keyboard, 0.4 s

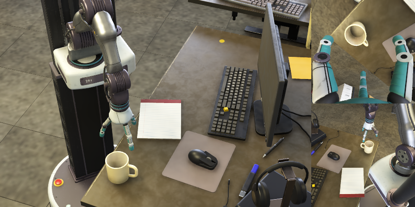R -132 1148 1136, 0 100 0, 100 0 -3, 119, tips 0 -69 123, 59 34 123, -59 34 123. Camera 1350, -1 67 75, 100 2 0

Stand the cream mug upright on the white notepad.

> a19 f39 s11 e7
